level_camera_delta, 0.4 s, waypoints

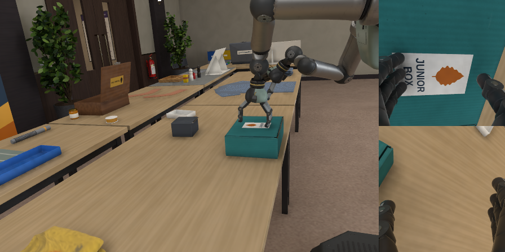R 340 292 1433, -56 74 36, -6 -47 88, 126, tips 0 -76 145, 23 74 147, 0 74 147, -23 74 147. L 246 367 1182, -10 99 5, -92 -11 38, 99, tips 0 59 145, 23 -57 146, 0 -58 147, -23 -58 147. Base. Camera 480, -3 30 96, 100 9 0

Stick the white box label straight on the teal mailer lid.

R499500500t500500500i500500500m500500500r500500500 L498501501501500501501t500500500i500499500m500500500r500500500 B500500500
